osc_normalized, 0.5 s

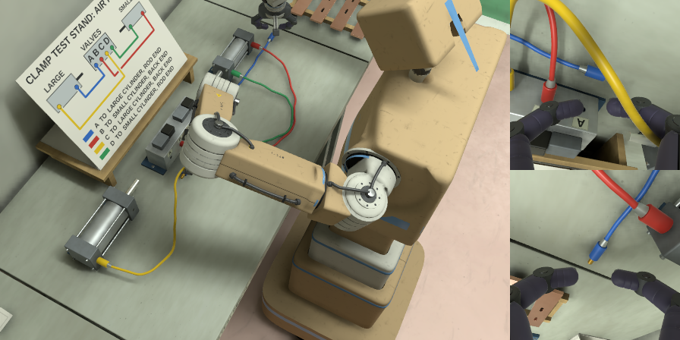R 488 -317 67, 14 -29 -95, 89 46 -1, 30, tips 0 -24 130, 0 23 131. L 476 207 68, 31 9 -95, -43 90 -5, 21, tips 0 19 130, 0 -19 131. Base. Camera -11 786 1254, 23 -46 -86, -89 -46 1

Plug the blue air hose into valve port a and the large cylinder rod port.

[0.089, -0.110, -0.114, -0.010, -0.012, -0.563, 0.52, 0.000, 0.000, 0.000, 0.000, 0.000, 0.000, 0.053, 0.094, -0.115, 0.073, 0.017, 0.234, 0.67, 0.000, 0.000, 0.000, 0.000, 0.000, 0.000, 0.000, 0.000, 0.000]
